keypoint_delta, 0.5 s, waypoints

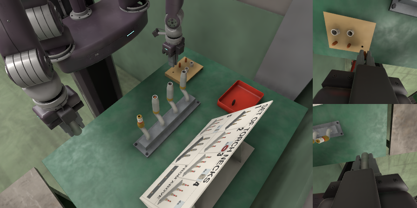R -251 479 285, 0 100 0, -67 0 -74, 25. L 49 641 716, 0 100 0, -68 -1 -74, 9. Base. Camera 1581, -4 80 60, 100 5 0

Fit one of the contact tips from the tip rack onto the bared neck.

R499500499494500493508500509 L446384357502500505495499498 B500500500
